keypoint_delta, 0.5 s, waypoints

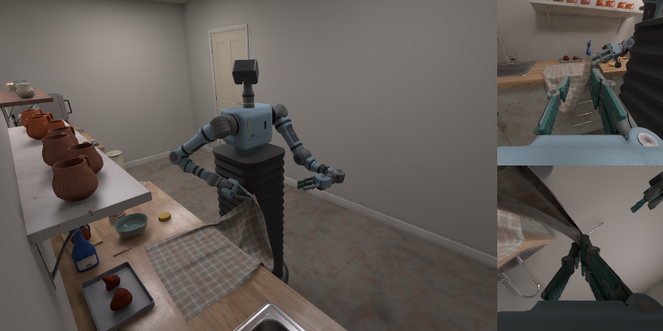R -14 637 1109, 83 22 -52, 54 -58 61, 2. L 250 618 1179, -89 0 -45, -45 0 89, 36. Camera 1678, -2 39 92, 100 4 0

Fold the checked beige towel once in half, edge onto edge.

R484464502461447449456447438 L500500500
